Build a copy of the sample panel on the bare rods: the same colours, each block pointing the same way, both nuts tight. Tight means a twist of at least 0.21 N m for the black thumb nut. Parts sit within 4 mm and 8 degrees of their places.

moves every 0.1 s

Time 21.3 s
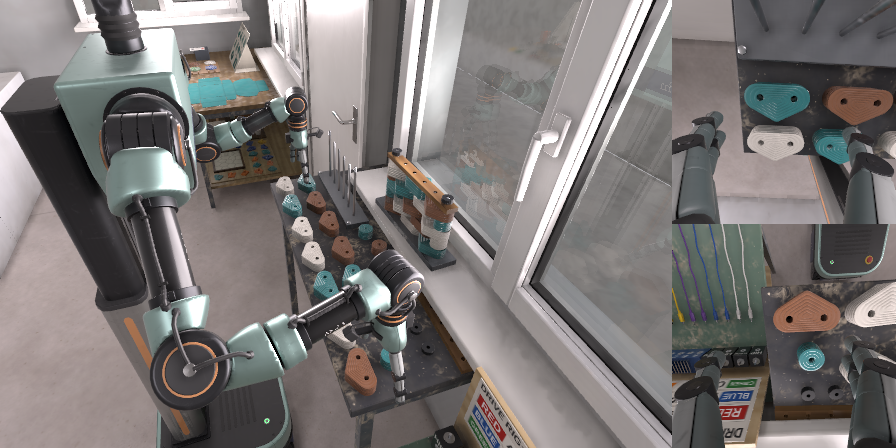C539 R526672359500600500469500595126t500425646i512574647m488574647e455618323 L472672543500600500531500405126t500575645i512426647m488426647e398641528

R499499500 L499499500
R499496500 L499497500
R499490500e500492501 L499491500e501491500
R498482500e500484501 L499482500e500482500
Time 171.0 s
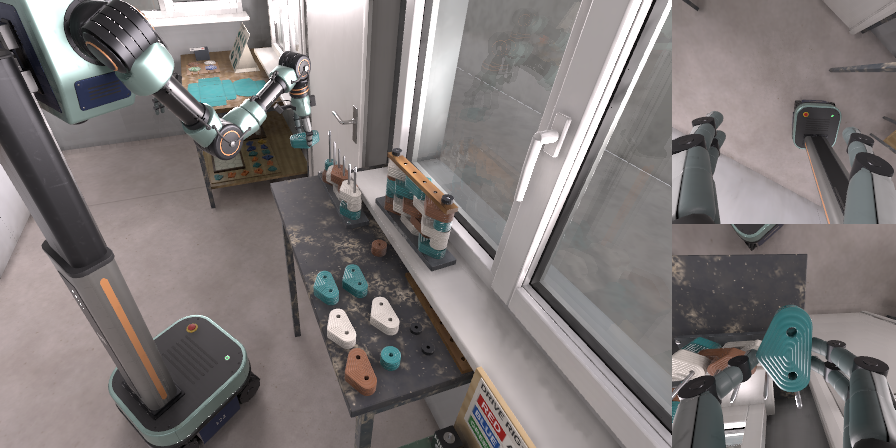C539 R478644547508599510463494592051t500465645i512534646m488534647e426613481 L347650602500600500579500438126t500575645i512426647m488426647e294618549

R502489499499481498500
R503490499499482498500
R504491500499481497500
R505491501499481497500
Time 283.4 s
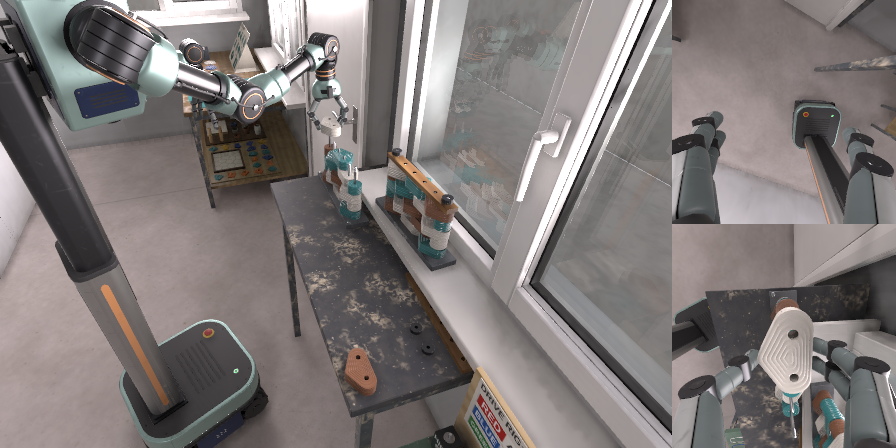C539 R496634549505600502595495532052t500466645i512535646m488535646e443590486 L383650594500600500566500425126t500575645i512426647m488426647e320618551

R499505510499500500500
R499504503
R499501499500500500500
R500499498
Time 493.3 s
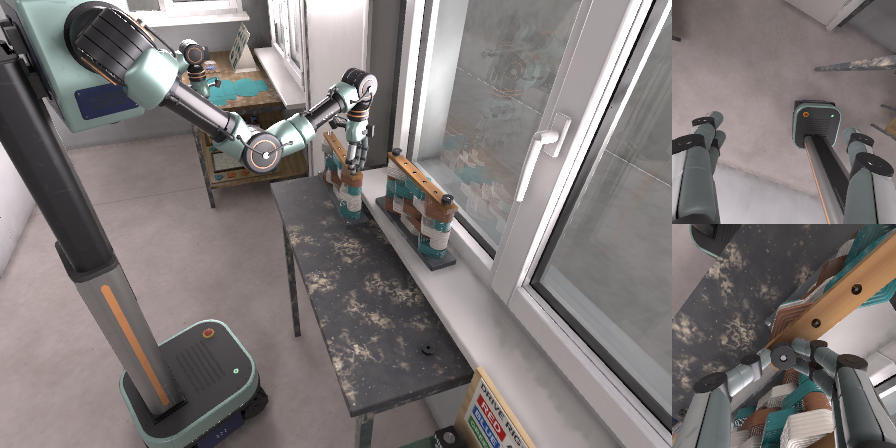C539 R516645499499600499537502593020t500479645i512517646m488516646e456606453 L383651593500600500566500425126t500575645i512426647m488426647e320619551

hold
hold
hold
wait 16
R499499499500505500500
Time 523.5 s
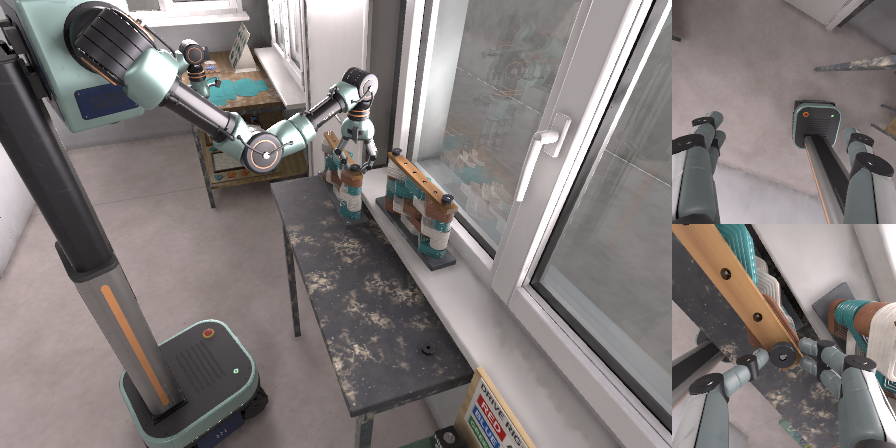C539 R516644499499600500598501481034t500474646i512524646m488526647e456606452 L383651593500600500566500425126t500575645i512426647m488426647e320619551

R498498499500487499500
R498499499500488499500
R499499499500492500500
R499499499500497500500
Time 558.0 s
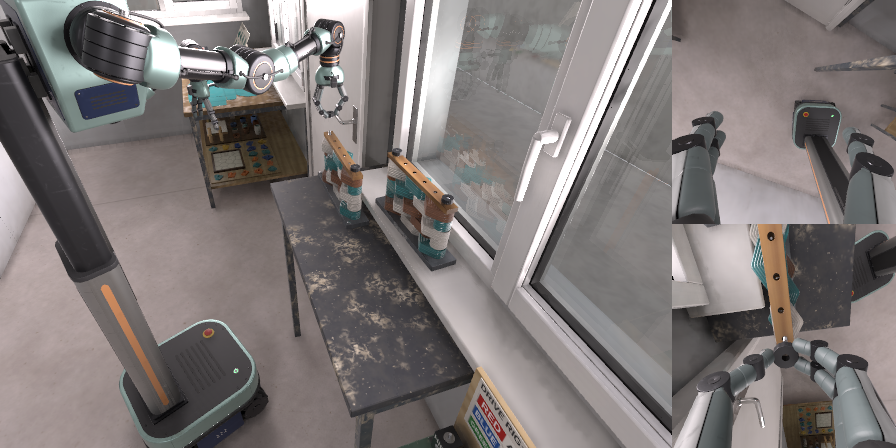C539 R497627557501600500403501474019t500482645i512517646m488518647e450572492 L382651594500600500566500425126t500575645i512426647m488426647e320619551

R496496507501494501500
R498497502501497500500
hold
hold
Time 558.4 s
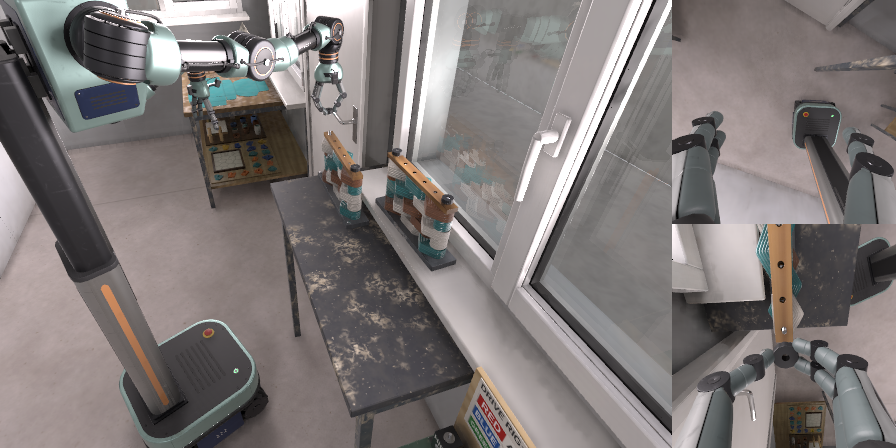C539 R496626560500600500405500468019t500482645i512517646m488518647e451567494 L382651594500600500566500425126t500575645i512426647m488426647e320619551

hold
hold
hold
R499502497e502496501 L499502499e502504500
R499510497e502504501 L500509499e502511500
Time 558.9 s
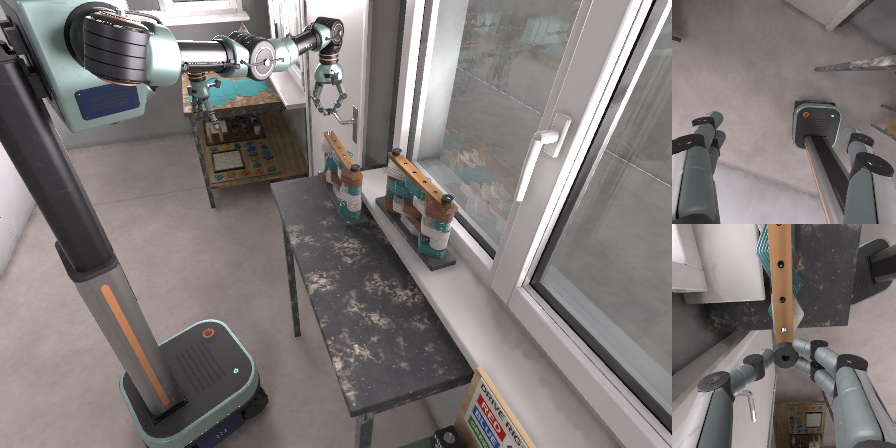C539 R497627560500600500405500469019t500482645i512517646m488518647e451567494 L382652594500600500566500425126t500575645i512426647m488426647e320619551

R499518497e502512500 L500518498e502518500
R499522497e502517500 L500523498e502522499
R499521497500500500500e502516500 L499522499e502522499
R499518497e501517500 L499519499e502521501
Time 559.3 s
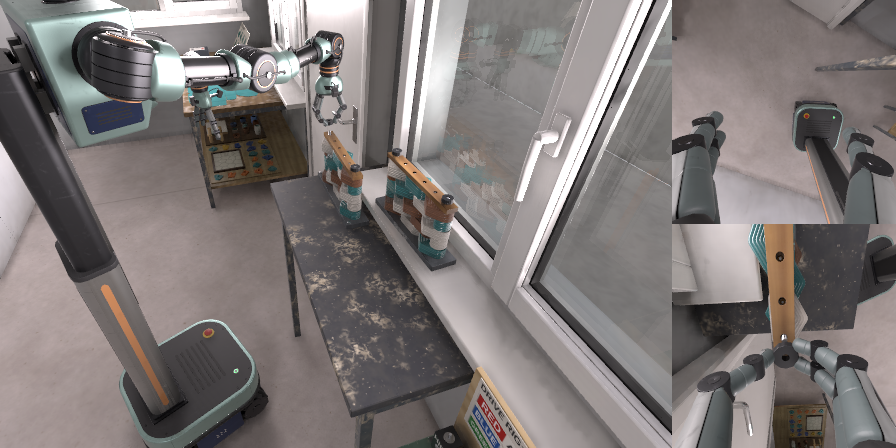C539 R497636560500600500405500469019t500482645i512517646m488518647e451574494 L382660594500600500566500425126t500575645i512426647m488426647e320627550

R498511497e501516500 L499512499e503518502
hold
R498499497t500513495i500491497m500489496
L500498498
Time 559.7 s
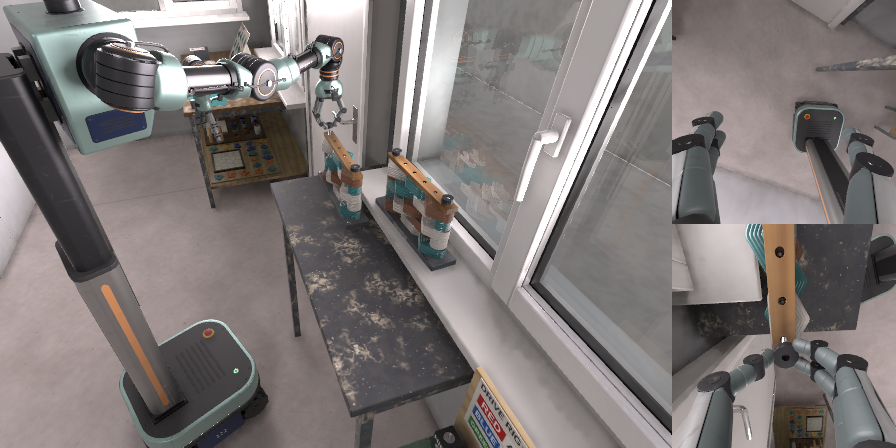C539 R496639560500600500405500469019t500482645i512517646m488518646e451579494 L382663594500600500566500425126t500575645i512426647m488426647e320632551

hold
hold
R500500496
R500500496
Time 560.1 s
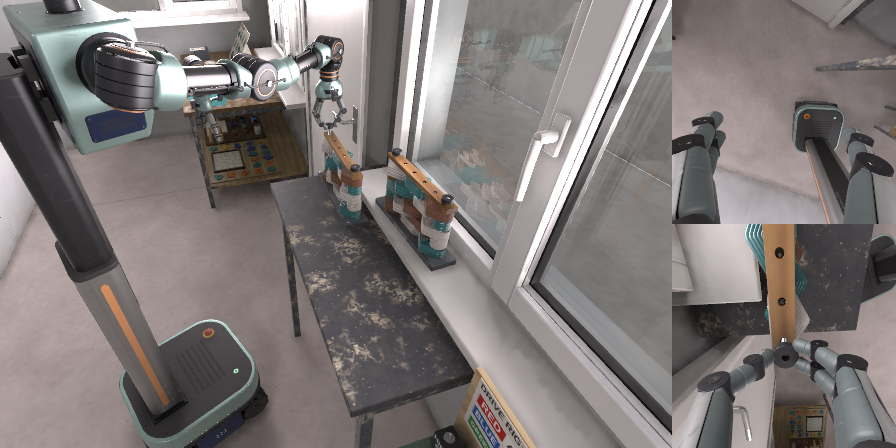C539 R497639560500600500405500469019t500482645i512517646m488518646e451579494 L382663593500600500566500425126t500575645i512426647m488426647e320632551

R500500495
R500500496
hold
R499499497
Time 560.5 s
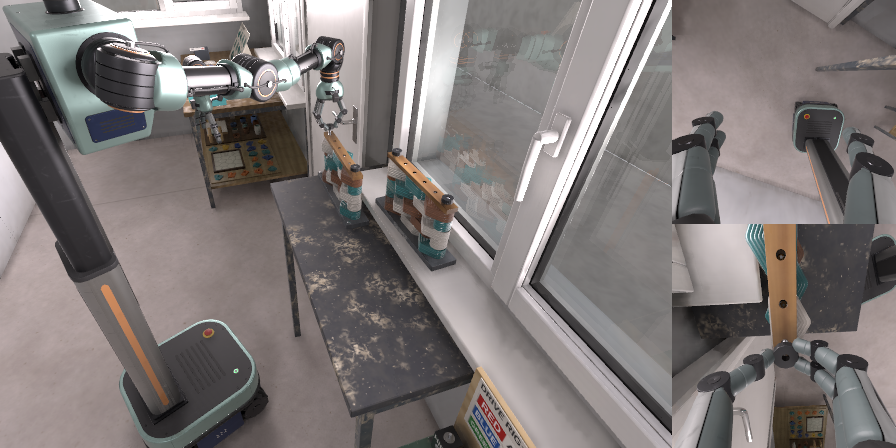C539 R497640559500600500405500469019t500482645i512517646m488518646e451580494 L382663593500600500566500425126t500575645i512426647m488426647e320632551

hold
hold
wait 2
R499499496
hold
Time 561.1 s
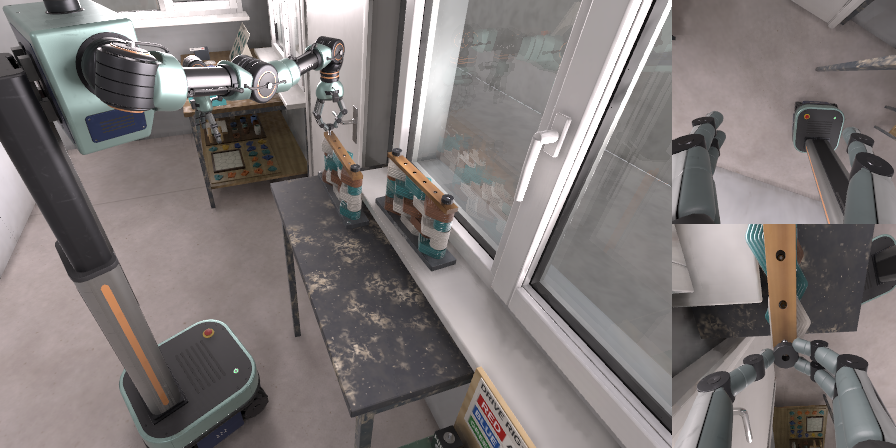C539 R497640559500600500405500469019t500482645i512517646m488518646e451580493 L382663593500600500566500425126t500575645i512426647m488426647e320632551

R499500495
hold
R499500497
R498500498
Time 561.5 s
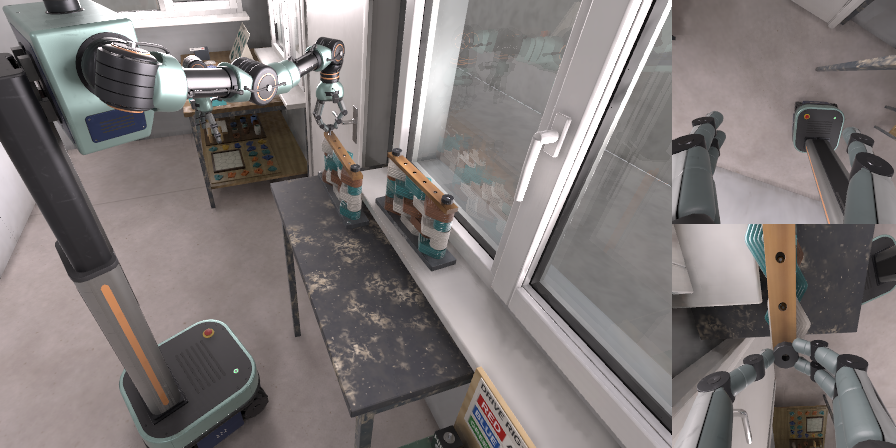C539 R497640559500600500405500469019t500482645i512517646m488518646e451582493 L382663593500600500566500425126t500575645i512426647m488426647e320632551

R498501498
R499501497
R499502497
R499502497
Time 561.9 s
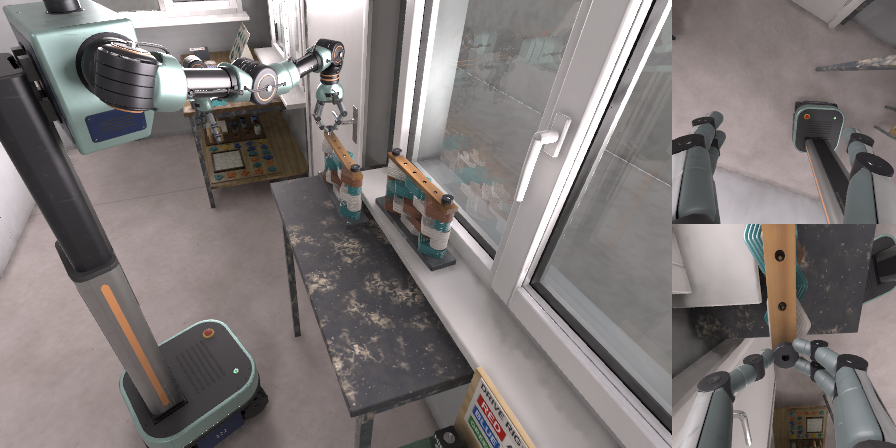C539 R497641559500600500405500469019t500482645i512517646m488518646e451582493 L382663593500600500566500425126t500575645i512426647m488426647e320632551

R499502497
R499501497
R499502497
hold
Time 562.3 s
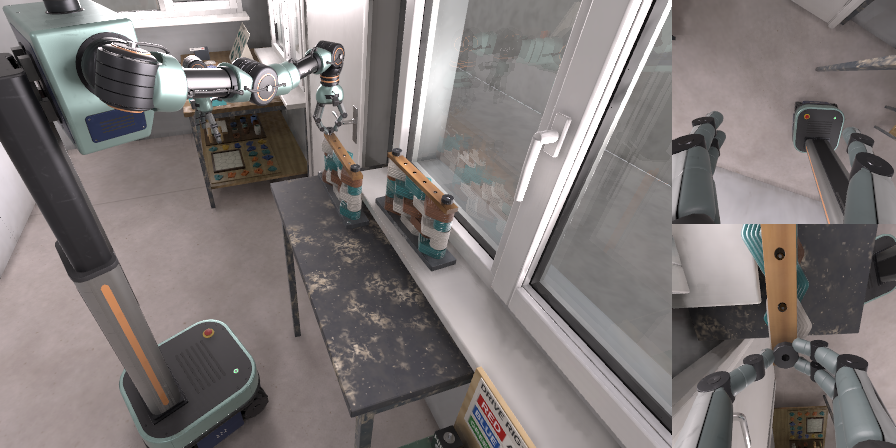C539 R497642559500600500405500469019t500482645i512517646m488518646e451582493 L382663593500600500566500425126t500575645i512426647m488426647e320632551

R499501497
hold
R498500496
hold
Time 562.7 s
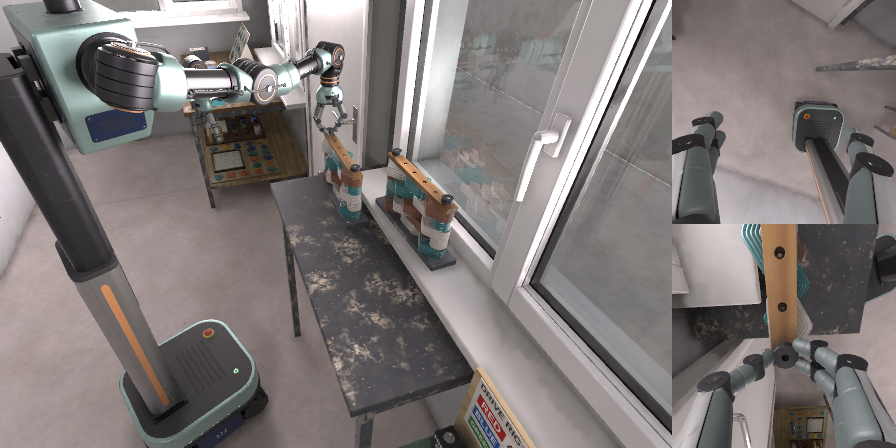C539 R497643559500600500405500469019t500481645i512517646m488518646e451582493 L382664594500600500566500425126t500575645i512426647m488426647e320632551

R499499497
hold
hold
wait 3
R499499497500502500500
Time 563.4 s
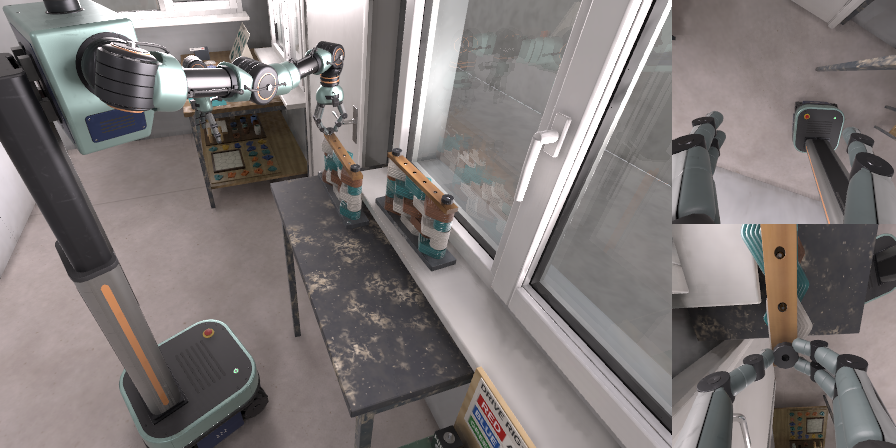C539 R497643559500600500405500469019t500482645i512517646m488518646e451581493 L382664594500600500566500425126t500575645i512426647m488426647e320632551

R499499496500512500500
R499499496500525500500
R498499496500539500500
R498499496500550500500
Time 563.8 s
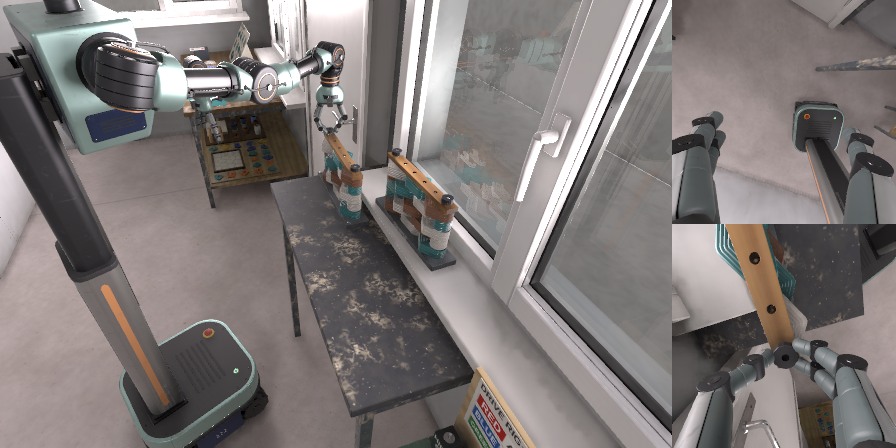C539 R497643559500600500400500501019t500482645i512517646m488518646e451582493 L382664594500600500566500425126t500575645i512426647m488426647e320632551

R498499496500555500500
R498499496500556500500
R498499496500555500500
R498499496500555500500
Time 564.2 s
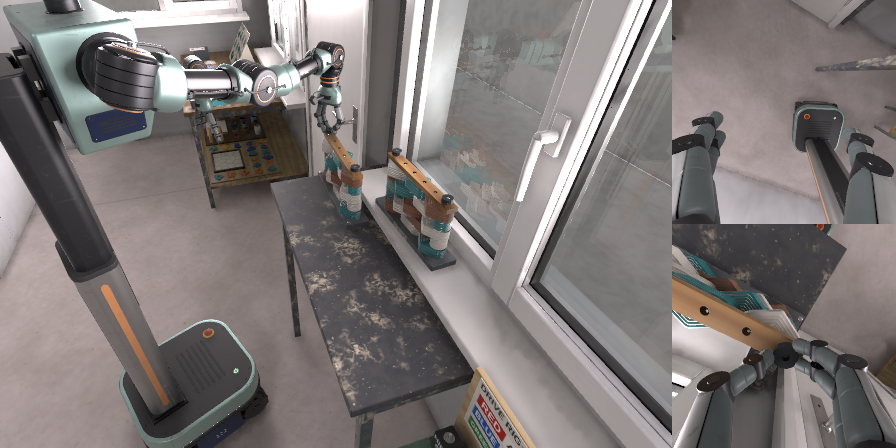C539 R497643558500600500424500565019t500482645i512517646m488518646e450583493 L382663594500600500566500425126t500575645i512426647m488426647e320632551

R498499497500555500500
R498499497500555500500
R498499497500556499500
R498499497500556500500
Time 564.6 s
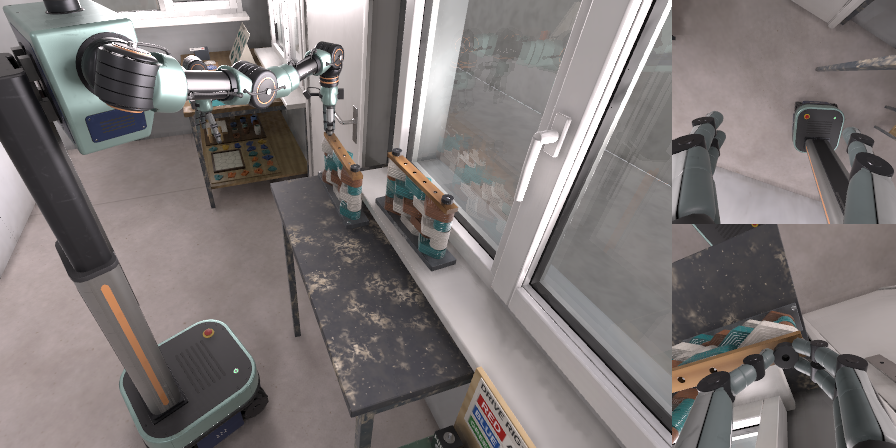C539 R497643558500600500494500600019t500482645i512517646m488518646e450584493 L382663593500600500566500425126t500575645i512426647m488426647e320632551

R498499497500556500500
R499499497500556500500
R499499497500556500500
R499499497500555500500
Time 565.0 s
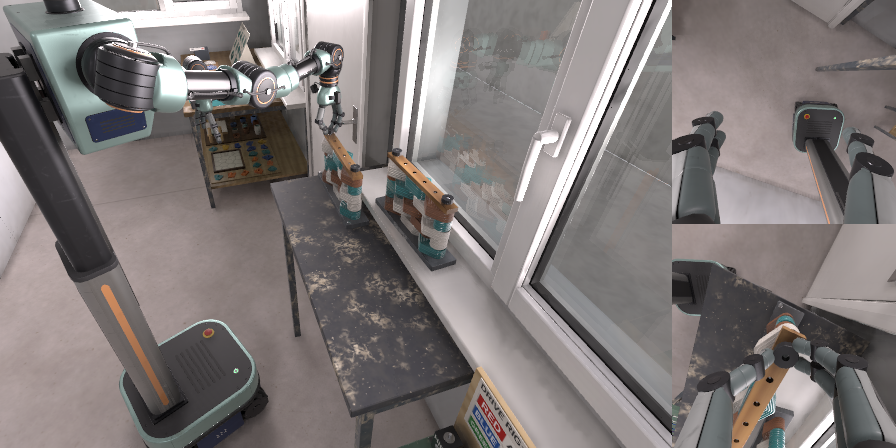C539 R496643558500600500569500573019t500482645i512517646m488518646e450584493 L382664594500600500566500425126t500575645i512426647m488426647e320632551

R499499497500555500500
R500499497500556500500
R500499497500555500500
R499499497500556500500
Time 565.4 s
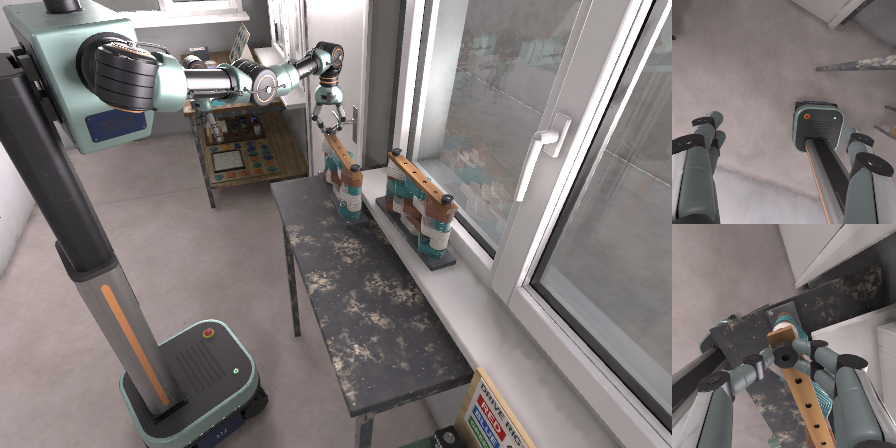C539 R496643559499600500600500492019t500482645i512517646m488518646e450582493 L382664594500600500566500425126t500575645i512426647m488426647e320632551

R499499497500555500500
R499499497500555500500
R499499497500556500500
R499499497500555500500
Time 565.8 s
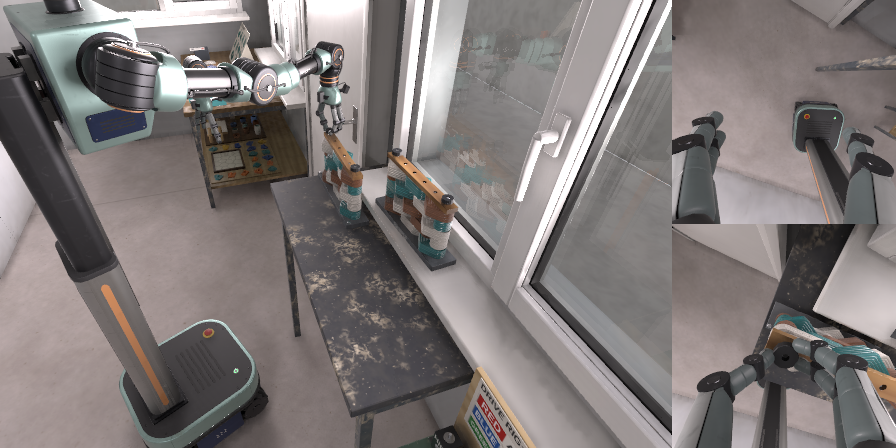C539 R496643559499600500562500422019t500482645i512517646m488518646e451582493 L382664594500600500566500425126t500575645i512426647m488426647e320632551

R500499497500555500500
R500499497500555500500
R499499497500545499500
R499499497500534499500
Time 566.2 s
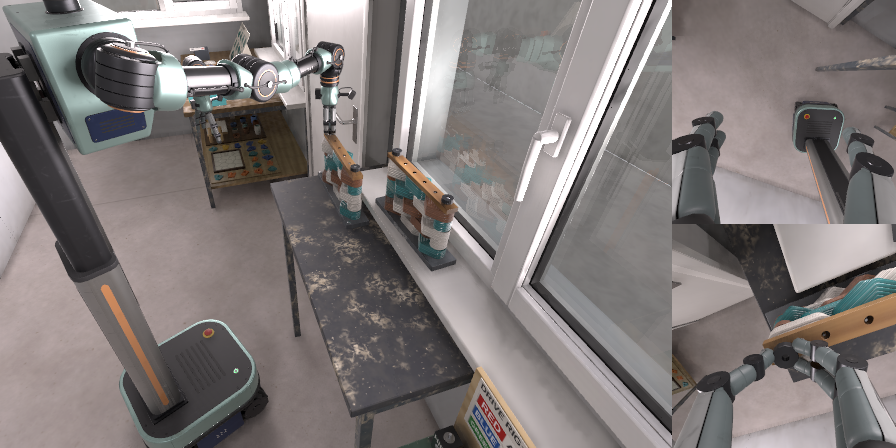C539 R497643559500600500493500400019t500482645i512517646m488518646e451580493 L382663593500600500566500425126t500575645i512426647m488426647e320632551

R499499497500519500500
hold
hold
hold
Rt500507498i500496499m500495499
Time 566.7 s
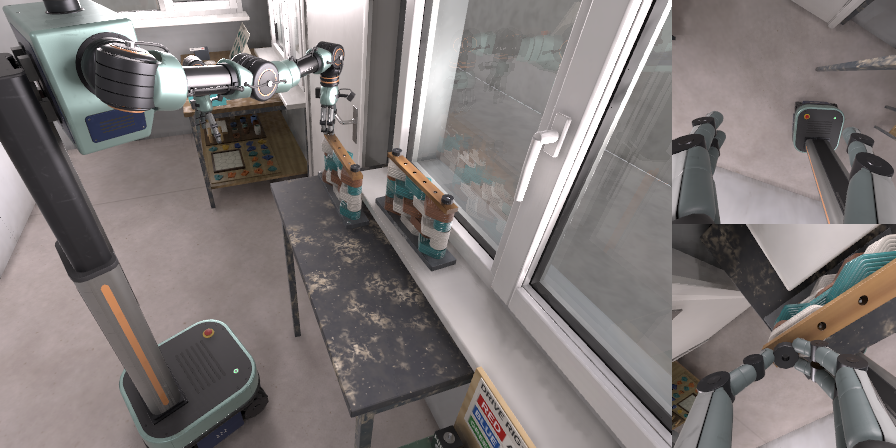C539 R497643559500600500477500403020t500481646i512518647m488518647e451579494 L382663593500600500566500425126t500575645i512426647m488426647e320632551

Rt500499500i500499500m500499500
Rt500498500i500501500m500501500
Rt500498500i500503500m500503500
R499499497t500497500i500504500m500504500
Rt500495500i500506500m500506500
Rm500504500
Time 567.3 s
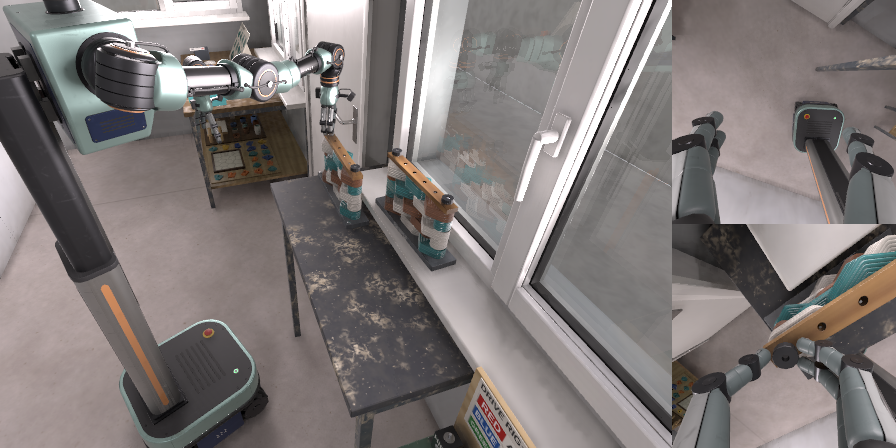C539 R497643559500600500477500403030t500476646i512523647m488523647e451580493 L382664594500600500566500425126t500575645i512426647m488426647e320632551

hold
hold
hold
R498499497501494500500
R498499497501482500500
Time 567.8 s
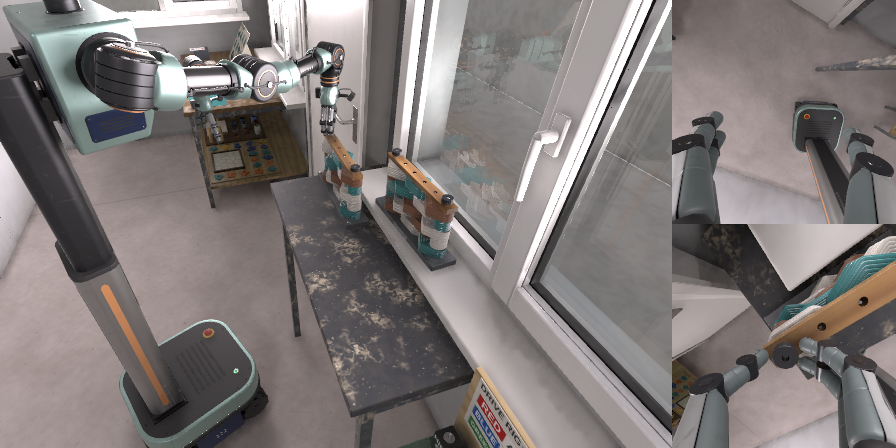C539 R497643559500600500480500402033t500474646i512525647m488525647e451581493 L382663593500600500566500425126t500575645i512426647m488426647e320632551

R498499497500468500500
R498498497500457500500
R498499497500449500500
R498499497500445500500
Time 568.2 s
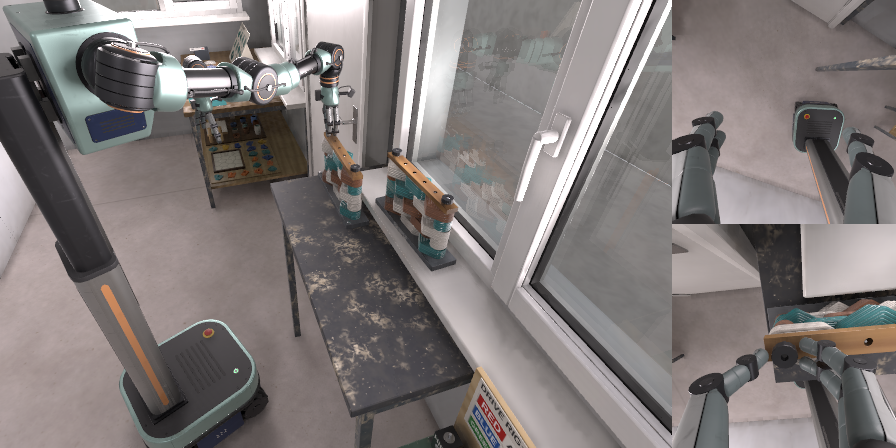C539 R496643559500600500537500407033t500474646i512525647m488525647e451581493 L382663593500600500566500425126t500575645i512426647m488426647e320632551

R499498498500446500500
R499498497500446500500
R498498496501446500500
R498499496501447500500
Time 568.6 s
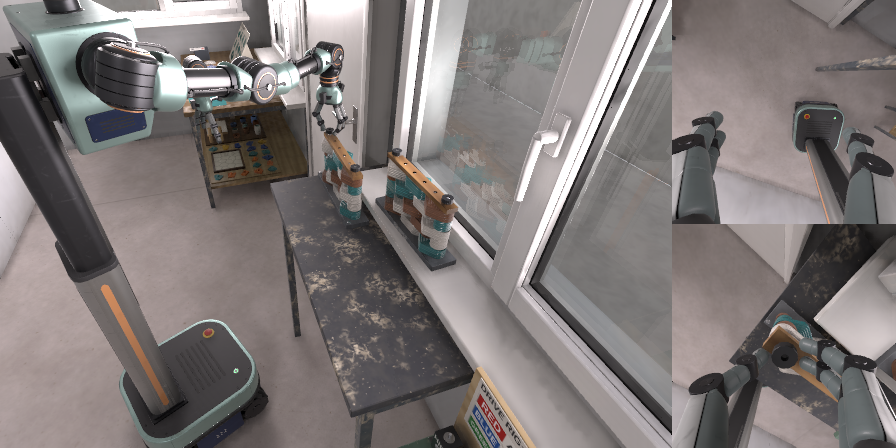C539 R496643559500600500592500461033t500474646i512525647m488525647e450582493 L382663594500600500566500425126t500575645i512426647m488426647e320632551

R498499497500447500500
R499499496500447500500
R499499496500446500500
R499499496500445500500
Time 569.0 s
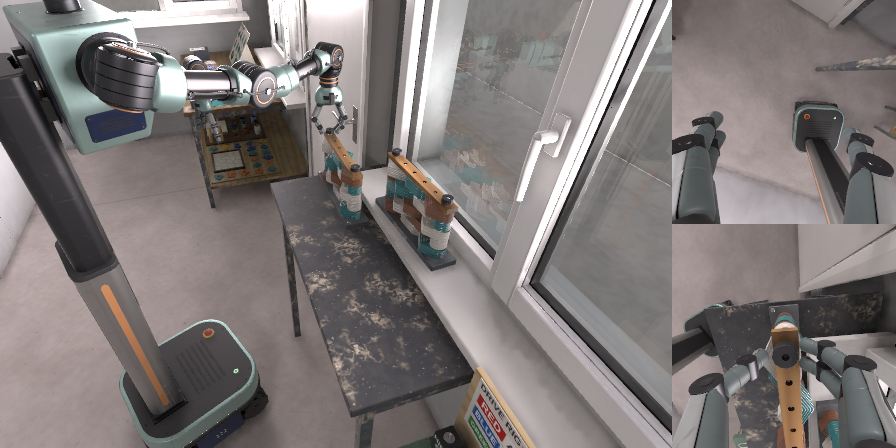C539 R496643558500600500593500537033t500474646i512525647m488525647e450584493 L382663594500600500566500425126t500575645i512426647m488426647e320632551

R499498497500446500500
R499499497500446500500
R499499497500445500500
R499498497500445500500
